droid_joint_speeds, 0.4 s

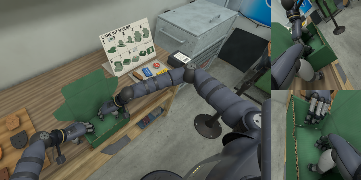R joints 80 27 -100 88 72 -39 15, 569 -8 837, 1 0 -100, 60 80 1, 57, tips 15 11 124, 21 82 125, 4 83 125, -12 83 122, -27 85 109. L joints 78 43 -97 76 134 -55 -80, 555 146 852, 0 -18 -98, 2 98 -18, 56, tips 15 -16 124, 21 -86 126, 4 -87 125, -12 -88 121, -28 -84 109. Torso joints 670. Base. Camera 205 178 1578, 44 -46 -78, -69 -72 4

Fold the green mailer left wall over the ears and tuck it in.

[0.00, 0.00, 0.00, 0.00, 0.00, 0.00, 0.00, 0.41, 0.000, 0.000, 0.000, 0.000, 0.000, 0.000, 0.000, 0.000, 0.000, 0.000, 0.000, 0.000, 0.000, 0.000, 0.000, 0.00, 0.00, 0.00, 0.00, 0.00, 0.00, 0.00, 0.61, 0.000, -0.021, -0.006, 0.000, 0.018, -0.002, 0.000, 0.012, -0.002, -0.002, 0.007, 0.000, 0.000, 0.010, 0.000, 0.000, 0.000, 0.000, 0.000]
